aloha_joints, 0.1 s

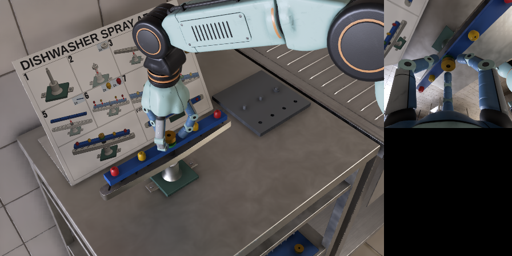R joints -34 34 72 -4 67 -167, 488 323 134, 0 0 -100, -93 -38 0, 42, tips 0 -29 146, 25 14 147, -25 14 146. Torso joints 280. Camera -117 537 775, 66 -29 -70, -42 -91 -2
[-0.585, 0.596, 1.264, -0.077, 1.168, -2.918, 0.29, 0.000, -0.029, 0.146, 0.025, 0.014, 0.147, -0.025, 0.014, 0.146, 0.280]

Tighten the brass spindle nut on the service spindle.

[-0.585, 0.595, 1.265, -0.077, 1.167, -2.915, 0.29, 0.000, -0.029, 0.146, 0.026, 0.014, 0.147, -0.025, 0.014, 0.146, 0.280]
